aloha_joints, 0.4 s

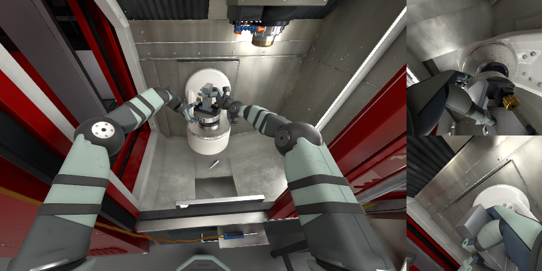R joints 110 3 17 47 -33 12 60, 772 3 1260, 27 96 -3, 96 -27 2, 39, tips 10 14 105, 16 74 107, 2 58 104, -11 66 102. L joints 111 8 51 45 26 -40 107, 738 31 1170, 60 -77 -22, 13 -17 98, 81, tips 13 10 103, 18 -91 104, 4 -90 105, -10 -90 102. Torso joints 828. Base. Head 0 43. Camera 147 0 1565, 72 0 -69, 0 -100 0
[1.945, 0.139, 0.894, 0.781, 0.461, -0.705, 1.860, 1.00, 0.013, 0.010, 0.103, 0.018, -0.091, 0.104, 0.004, -0.090, 0.105, -0.010, -0.090, 0.102, 1.926, 0.053, 0.295, 0.817, -0.577, 0.210, 1.050, 0.49, 0.010, 0.014, 0.105, 0.016, 0.074, 0.107, 0.002, 0.058, 0.104, -0.011, 0.066, 0.102, 0.828, 0.000, 0.000, 0.000, 0.001, 0.758]

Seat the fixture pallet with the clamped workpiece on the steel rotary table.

[1.957, 0.146, 0.902, 0.798, 0.459, -0.695, 1.861, 0.91, 0.013, 0.010, 0.103, 0.017, -0.074, 0.107, 0.003, -0.087, 0.106, -0.010, -0.086, 0.103, 1.955, 0.050, 0.288, 0.841, -0.573, 0.216, 1.039, 0.30, 0.015, 0.047, 0.098, 0.016, 0.055, 0.107, 0.004, 0.047, 0.101, -0.010, 0.061, 0.101, 0.829, 0.008, 0.001, 0.000, -0.001, 0.757]
